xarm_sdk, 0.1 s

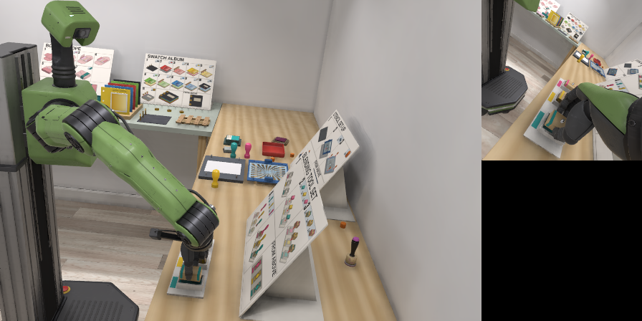R 461 -436 50, -2 1 -100, 8 100 1, 25, tips 16 26 124, 24 67 125, 6 66 125, -10 43 56. Base. Camera 477 -1237 675, 9 92 -39, 99 -6 10
arm.set_servo_cartesian([461.0, -436.4, 50.3, 179.2, -1.2, 175.2])
arm.set_gripper_position(222)
arm.move_thumb(15.6, 26.5, 123.9)
arm.move_index(23.8, 66.9, 124.9)
arm.move_middle(5.9, 66.2, 124.9)
arm.move_ring(-9.9, 43.0, 55.8)
base.move(0.0, 0.0, 0.0)

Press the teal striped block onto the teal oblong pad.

arm.set_servo_cartesian([460.6, -437.9, 48.1, 179.3, -1.1, 175.5])
arm.set_gripper_position(89)
arm.move_thumb(16.1, 42.7, 119.5)
arm.move_index(22.2, 59.7, 123.3)
arm.move_middle(5.5, 57.8, 122.0)
arm.move_ring(-9.9, 43.1, 55.8)
base.move(-0.1, 0.0, 0.0)
